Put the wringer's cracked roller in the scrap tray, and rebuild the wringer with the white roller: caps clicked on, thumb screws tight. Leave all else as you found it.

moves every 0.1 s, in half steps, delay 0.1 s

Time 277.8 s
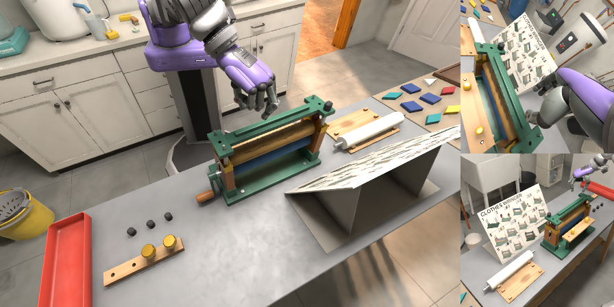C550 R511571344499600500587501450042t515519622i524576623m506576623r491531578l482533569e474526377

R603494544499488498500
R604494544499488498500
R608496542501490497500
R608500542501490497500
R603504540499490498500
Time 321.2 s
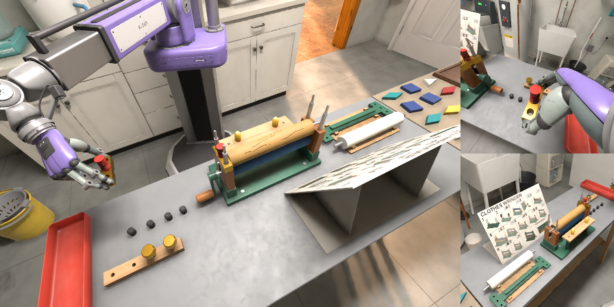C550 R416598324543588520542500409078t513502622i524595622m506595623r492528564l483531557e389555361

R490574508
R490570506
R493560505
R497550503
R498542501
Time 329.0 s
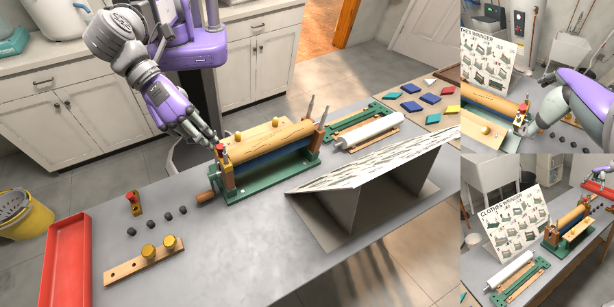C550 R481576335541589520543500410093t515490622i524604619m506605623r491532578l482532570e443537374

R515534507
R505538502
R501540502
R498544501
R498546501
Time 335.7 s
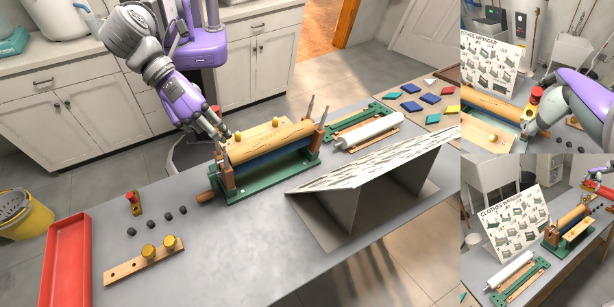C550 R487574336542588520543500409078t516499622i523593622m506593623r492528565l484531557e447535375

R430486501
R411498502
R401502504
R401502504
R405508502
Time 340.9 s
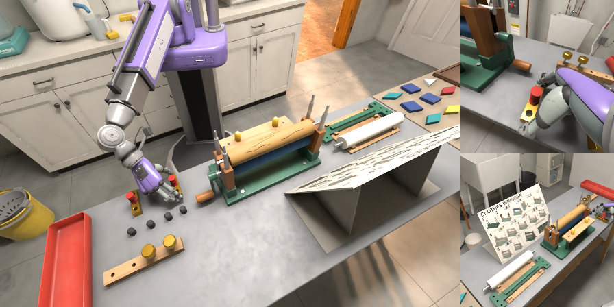C550 R444641339543588520542500409093t515491622i523602620m506602623r492529570l483530561e412590376

Rl500501503
Rr499501503l500501502
Rr499502503l500501505
hold
hold
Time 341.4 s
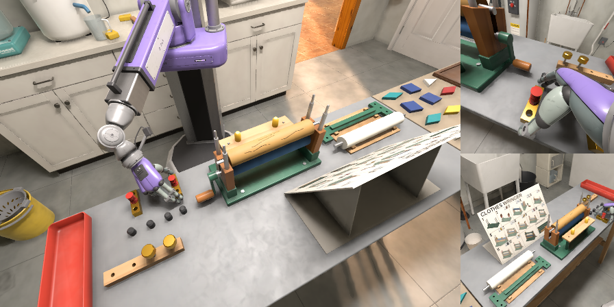C550 R444641339543588520542500409093t515490622i523604619m506605623r491531577l482532568e413590376

R498490501
R498480501
R497466503
R498454505
R500446504
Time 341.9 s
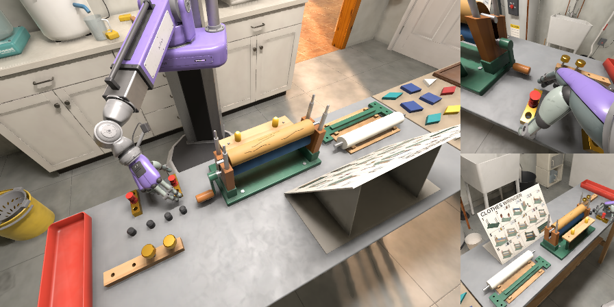C550 R444636339543588520542500409093t515490622i523604619m506605623r491531578l482532570e412587376

R500444500
R499444498
R498450501500500500500
R498460501
R500472500
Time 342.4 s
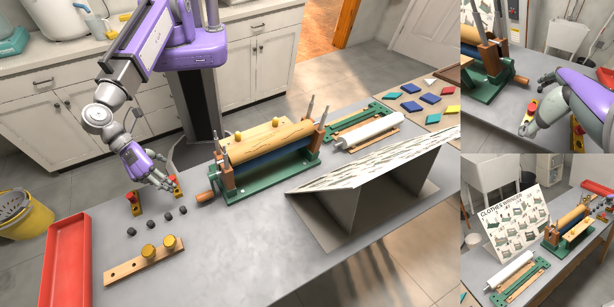C550 R444622339542588520542500409093t515490622i523604619m506605623r491531578l482532570e413576377

hold
R500494500
hold
hold
R502488499499500503500t500502500i501498501m500498500
R506474498t500505500i500495502m500495500
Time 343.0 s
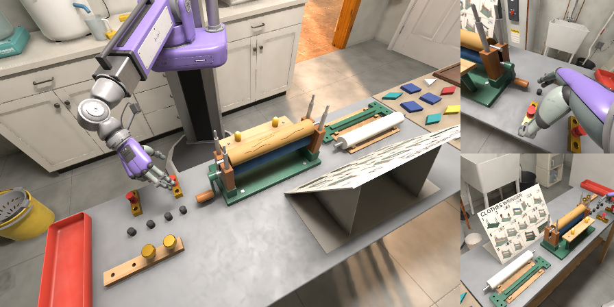C550 R444620339542588520542500409093t515490622i523604619m506605623r491531578l482532570e413573377

R513450495498500505500t500508500i500492503m500492500
R518432491495500508500t500510500i500491503m500490500
R520412490494500511500t500510500i500491502m500489500
R522400491494498513500t500503500i500499500m500499500
R525396493494500513500t500511500i500495501m500495500r500499497l500500499
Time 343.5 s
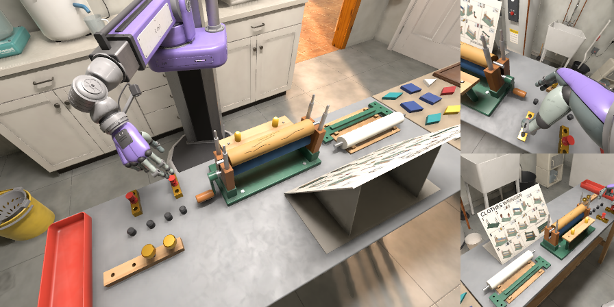C550 R448604336536592517542500409074t515503622i524592622m506592623r491531578l482532570e418560376

R529396491492500514500t500501500i500499501m501498500r500500499l500501501
R538398492492500514500i500496501m501500500
R550406496492500514500t500508500i500493501m500496500r500500498l501500500
R569432508494500513500t500499499i500499500m500499499r500500501l500500501
R589460520494500513500t500503499i500499500m500498499r500500499
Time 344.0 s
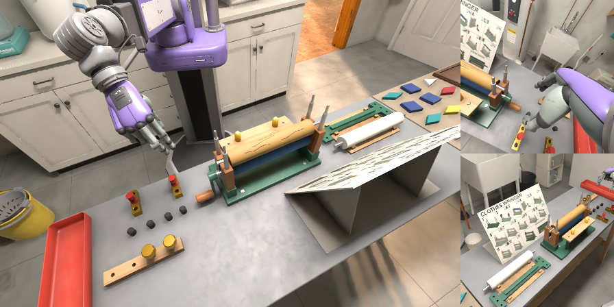C550 R460577335522597510542500409062t515510622i524586623m506588623r491531578l482532569e434534378

R601484528494500513500t500496500i500503500m500501500r500500501
R603494534494500511500
R603498534494498511500
R604498531494498511500r500500499
R607496528494500511500
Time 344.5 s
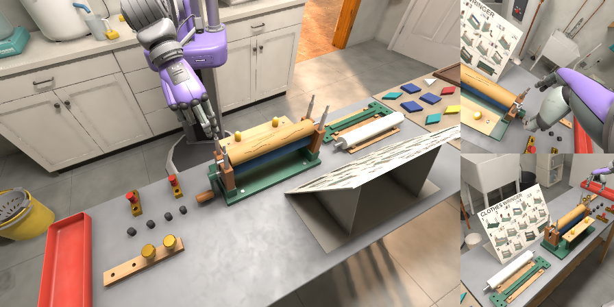C550 R483575341511599506543500410067t515507622i524589623m506589623r491531579l482532570e454531385

R608494525495500510500
R604496526495500510500
R598502527495500510500
R580518525495500508500
R557534521
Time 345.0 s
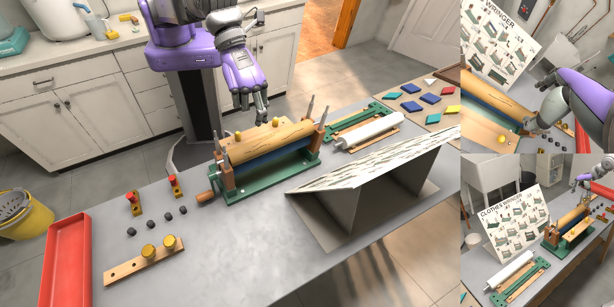C550 R510576348501600501542501409068t515506622i524589623m506589623r491531578l482532570e480530392

R539550517498498501500
R529562515
R521566511
R520566512
R512554510
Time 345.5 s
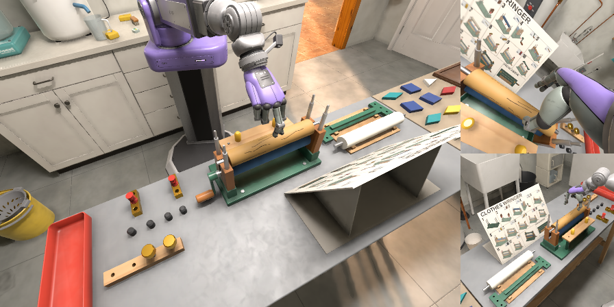C550 R519591352499600500543500410068t515506622i524589623m506589623r491531578l482532570e490541396

R507542508
R504532505
R503526503
R501524502
R499522503
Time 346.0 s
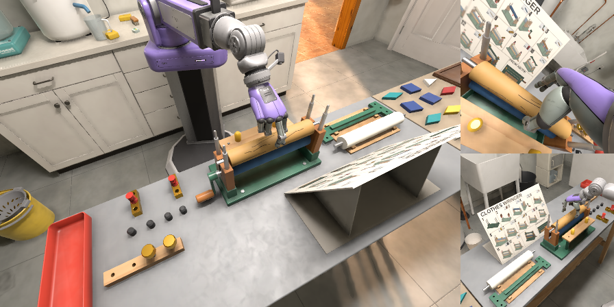C550 R522601353500600500543500410068t515506622i524589623m506589623r491531578l482532570e492550397

R499522503
R499522503
R497518499
R499514498
R497508499
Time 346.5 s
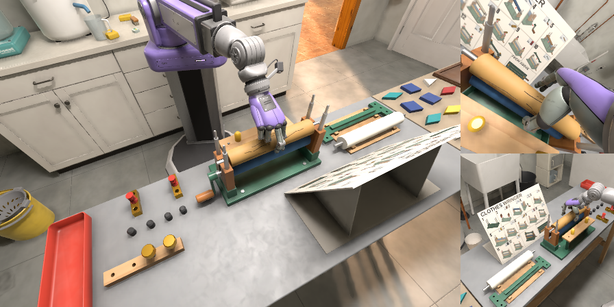C550 R522607353500600500543500410068t515506622i524589623m506589623r491531578l482532570e492556397

R498504501
hold
hold
R496498501500502500500t500502500m500499500
R496500500t500506500i500497500m500495500
Rt500509500i500493500m500492500
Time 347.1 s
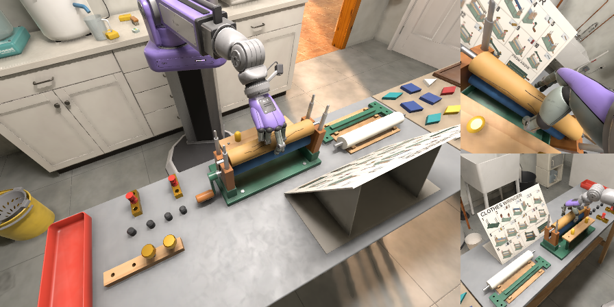C550 R522608353500600500543500409067t515506622i524589623m506589623r491531578l482532570e492557397

Rt500510500i500491500m500490500
Rt500508500i500490500m500489500
Ri500490500m500489500
Rt500504500i500489500m500500499
Rt500501499i500497500m500495499
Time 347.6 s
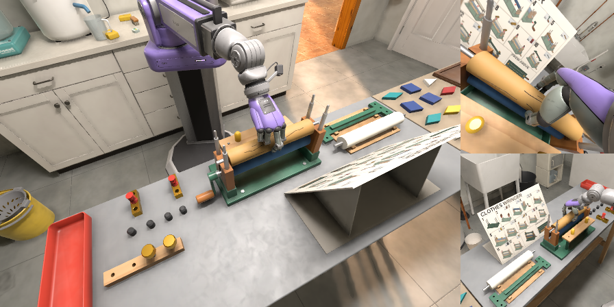C550 R521608353500600500542500409044t515517623i524577623m506576624r491531578l482532570e492557397

Rt501518495i499490498m499487496r500499496l501500498
Rt503533488i498482496m499479493l502499496
R497498503t504537486i498479496m499478492r500499496
Rt504538485i498476495m499475492r500499496l502500496
Rt504539484m499475491r500499496l501500496
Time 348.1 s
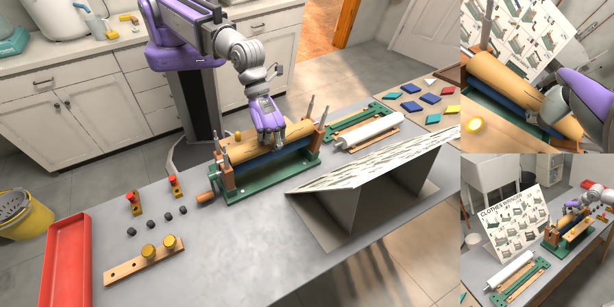C550 R521608353500600500542500409041t516519622i524575623m506575623r491530575l483531566e492557397

Rr500499496l501499496
Rr500499496l501499496
Rr500499496l501500496
Rr500499496
R497492503r500499496l500500498
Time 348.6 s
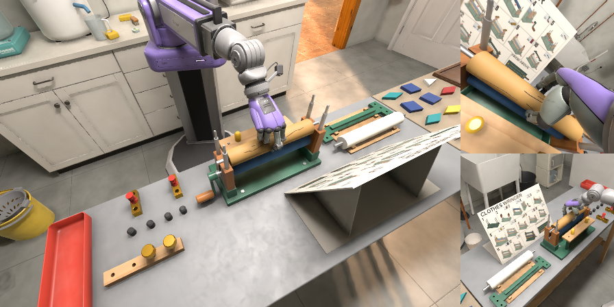C550 R521608352500600500542500409041t515519622i524575623m506575623r492529569l484531559e492557397

R499488503r500500496l500500498
R498482501
R496478501
R496476501r500500497
R498478501
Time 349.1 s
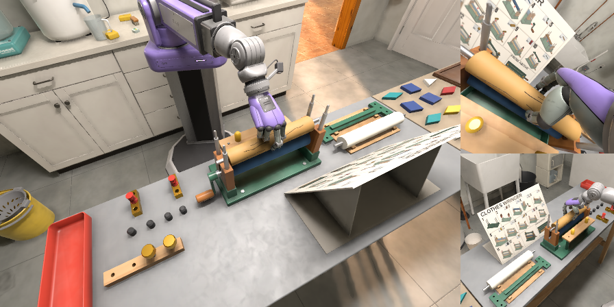C550 R521606353500600500542500409041t515518622i524574623m506574623r492528565l483531557e492555397

R498478501
R499476503
hold
hold
hold
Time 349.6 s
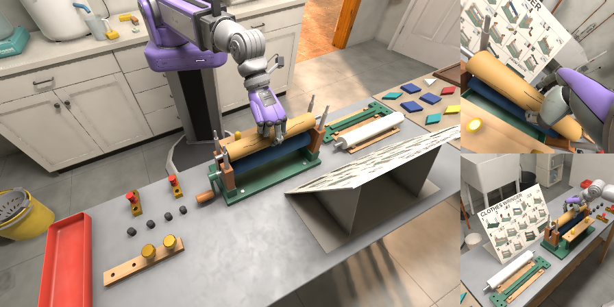C550 R521602353500600500542500409041t515518622i524574623m505574623r492528564l483531556e492552397

hold
R496492501
hold
R496492501
R496492501
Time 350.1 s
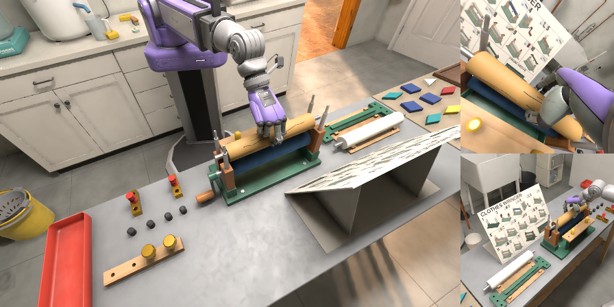C550 R521602352500600500542500409041t515518622i524574623m505574623r492528564l483531556e492552397

hold
hold
hold
R499482503
R499472503
R497458503
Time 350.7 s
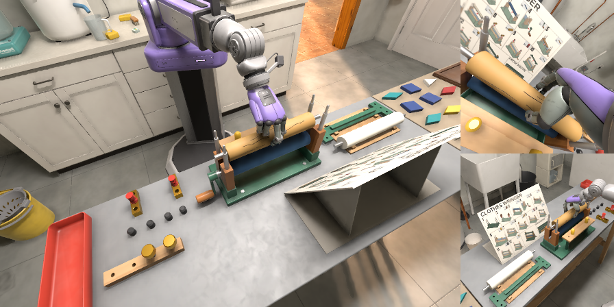C550 R521601353500600500542500409041t515518622i524574623m505574623r492528564l483531556e492552397

R497448503
R497444503
R499442503
R500442500
R499442498
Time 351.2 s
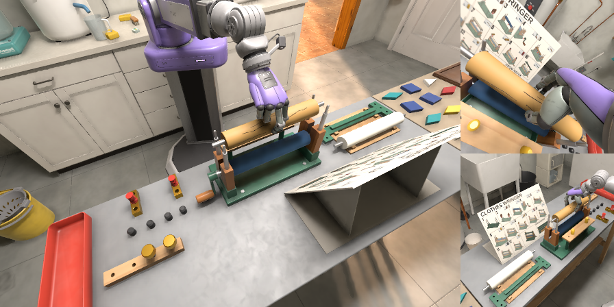C550 R521588353500600500542500409041t515518622i524574623m505574623r492528564l483531556e492541397

R497442499
R496446500
R489448498
R483450494
R470454490500506500500
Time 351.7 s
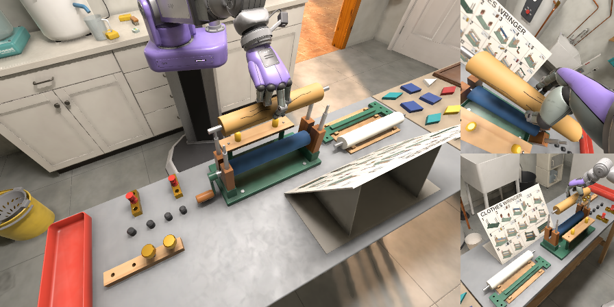C550 R520577352500600500542500409041t516518622i524574623m505574623r492528564l483531556e491532396

R458458484500512500500
R442472477500516500500
R431482471500520500500
R425488467500520500500
R423490465500520500500
